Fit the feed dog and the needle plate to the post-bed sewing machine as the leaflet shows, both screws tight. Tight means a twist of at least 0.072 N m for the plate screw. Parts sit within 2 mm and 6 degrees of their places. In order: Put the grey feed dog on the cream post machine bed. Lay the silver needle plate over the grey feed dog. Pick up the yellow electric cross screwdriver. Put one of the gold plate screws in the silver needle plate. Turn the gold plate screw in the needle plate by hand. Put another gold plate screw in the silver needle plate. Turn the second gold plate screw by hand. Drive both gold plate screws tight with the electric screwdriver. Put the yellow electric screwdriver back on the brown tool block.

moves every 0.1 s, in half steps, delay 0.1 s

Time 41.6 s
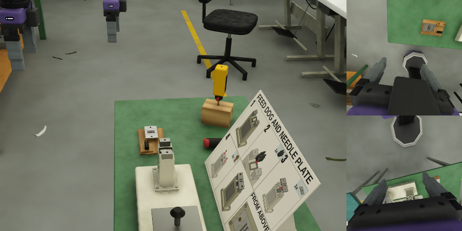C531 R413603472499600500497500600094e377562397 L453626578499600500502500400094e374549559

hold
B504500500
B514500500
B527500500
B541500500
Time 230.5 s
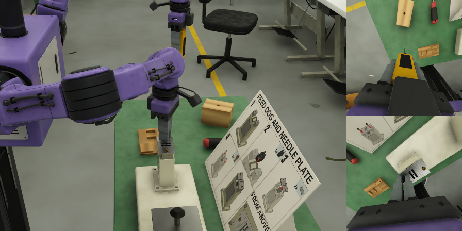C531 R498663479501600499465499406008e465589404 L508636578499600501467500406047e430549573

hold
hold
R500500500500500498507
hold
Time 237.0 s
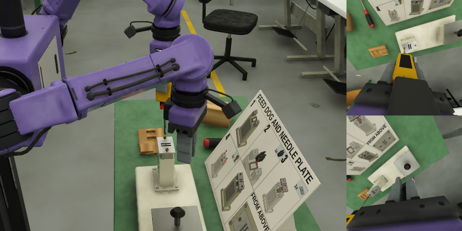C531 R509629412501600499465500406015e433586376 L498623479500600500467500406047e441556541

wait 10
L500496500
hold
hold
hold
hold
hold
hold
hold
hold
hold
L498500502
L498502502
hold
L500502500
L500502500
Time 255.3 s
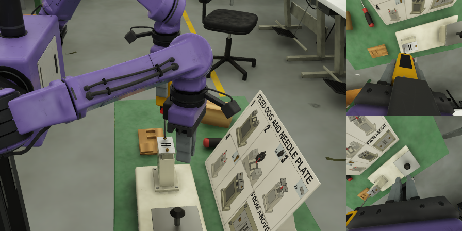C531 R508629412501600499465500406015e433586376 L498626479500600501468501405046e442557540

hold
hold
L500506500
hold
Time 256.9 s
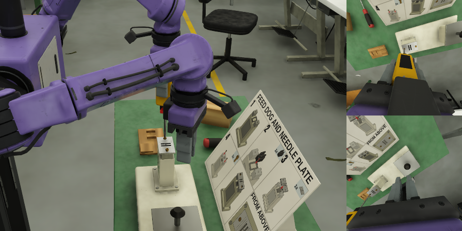C531 R509629412501600499465500406015e433586376 L498626479500600501468501405046e442557540

L498506502
hold
L500504502
hold
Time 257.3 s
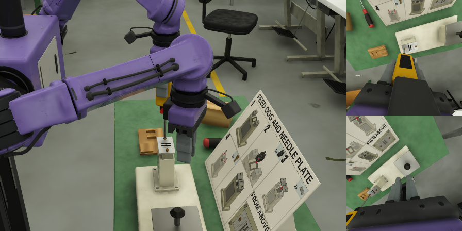C531 R509629412501600499465500406015e433586376 L498626479500600500468500405046e441557540

hold
L498506500
hold
L498504502500500502500
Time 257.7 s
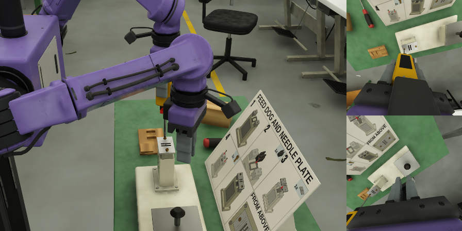C531 R509629412501600499465500406015e433586376 L498627479500600500468500405047e442557540

L498506502
hold
L498506502
hold
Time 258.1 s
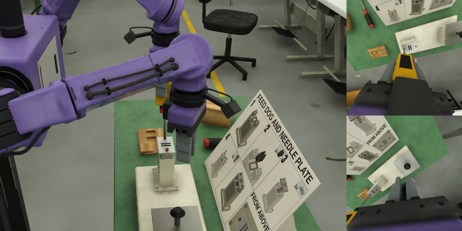C531 R509629412501600499465500406015e433586376 L498627479500600500468500405047e441557540

hold
hold
hold
hold
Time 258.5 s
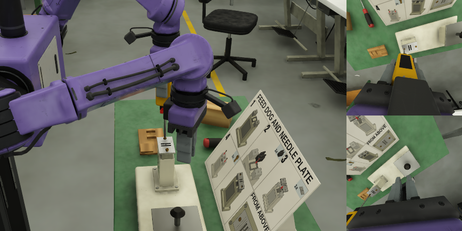C531 R509629412501600499465500406015e433586376 L498626479501600500468500405046e441557540

L500506502500502504500
L498506502
hold
L498504502
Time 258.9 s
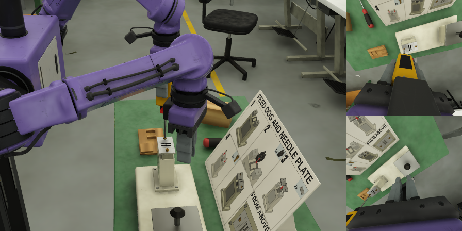C531 R509629412501600499465500406015e433586376 L498627479500600500468500405047e442557541

hold
L498504500502504504500
hold
L498506500
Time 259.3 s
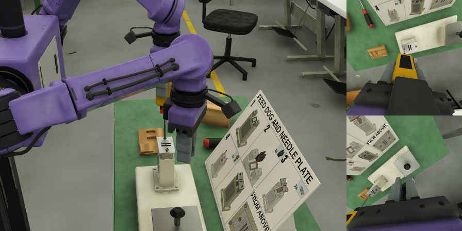C531 R509629412501600499465500406015e433586376 L498627479500600500468500405047e442557541

L496506500
hold
L498506502
hold
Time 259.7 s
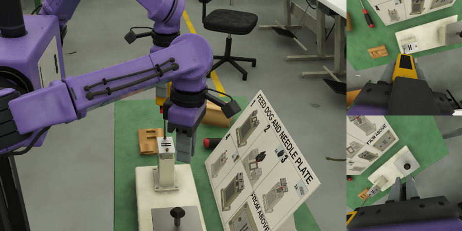C531 R509629412501600499465500406015e433586376 L498627479500600500467500405047e442557540

hold
hold
hold
hold
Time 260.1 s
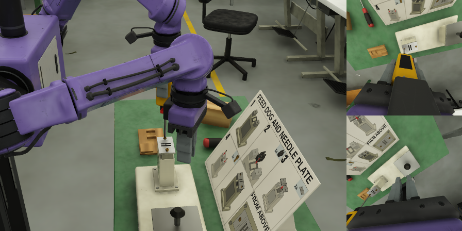C531 R509629412501600499465500406015e433586376 L498627479500600500468500405047e442557540

L498506500
hold
hold
hold
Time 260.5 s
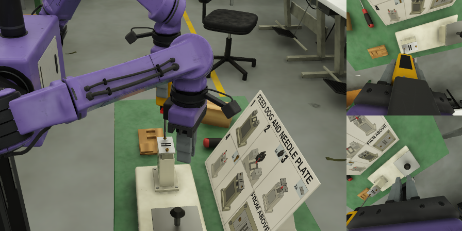C531 R509629412501600499465500406015e433586376 L498627479500600500468500405046e442557540

hold
hold
L498504502
L498504502
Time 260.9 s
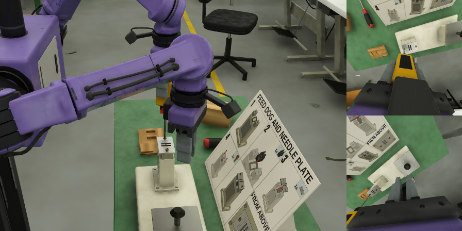C531 R509629412501600499465500406015e433586376 L498627479500600500468500405047e442557540

hold
hold
hold
hold
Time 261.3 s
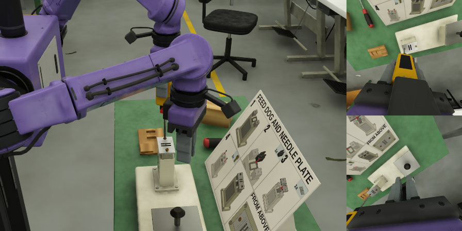C531 R509629412501600499465500406015e433586376 L498627479499600500467500406047e442557540

hold
L498506500
hold
hold
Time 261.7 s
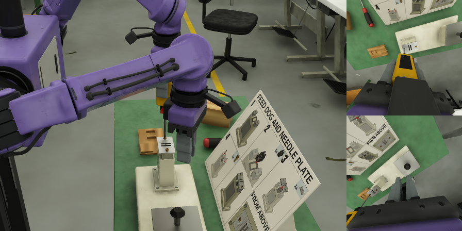C531 R509629412501600499465500406015e433586376 L498627479499600500468500405047e442557540

hold
hold
hold
hold
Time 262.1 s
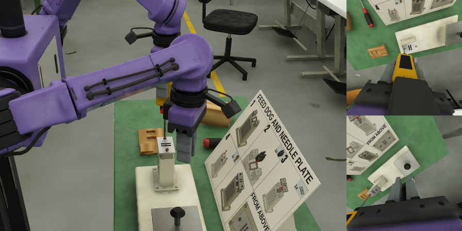C531 R509629412501600499465500406015e433586376 L498627479500600500468500405047e442557540

L498506502
hold
L500504502
hold
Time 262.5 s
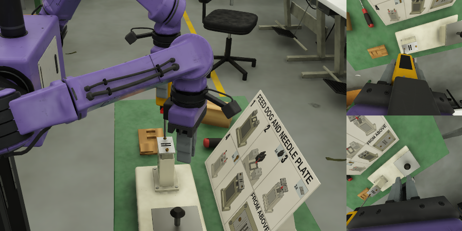C531 R509629412501600499465500406015e433586376 L498627479499600500468500405047e442557540

hold
L498504500
hold
hold
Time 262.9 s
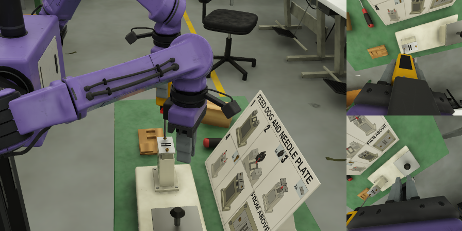C531 R509629412501600499465500406015e433586376 L498627479499600500468500405047e442557540

L498506500
L500498500500502500500
hold
hold
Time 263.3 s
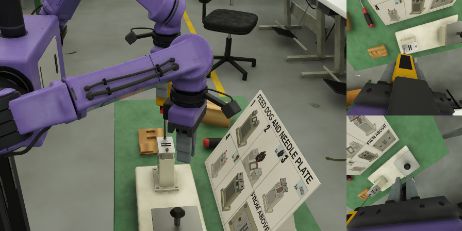C531 R509629412501600499465500406015e433586376 L498627479499600500468500405047e442557540

hold
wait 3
L498496502
Le506502506
hold
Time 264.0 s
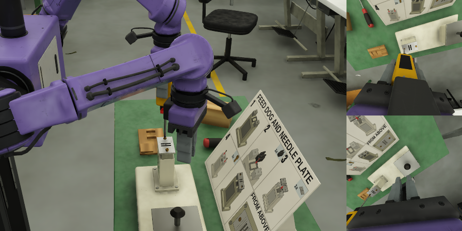C531 R509629412501600499465500406015e433586376 L498627479499600500467500405047e442557540

hold
hold
hold
hold
hold
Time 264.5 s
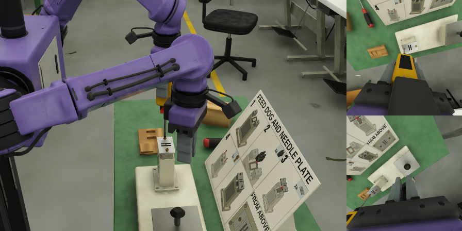C531 R509629412501600499465500406015e433586376 L498627479500600500467500405047e443557541

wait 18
L498498500
hold
hold
hold
L498498502
hold
hold
hold
hold
hold
L502498498502502502500
hold
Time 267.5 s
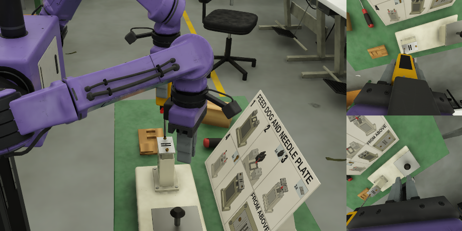C531 R509629412501600499465500406015e433586376 L498627479500600500467500405047e442557541

hold
hold
hold
hold
hold
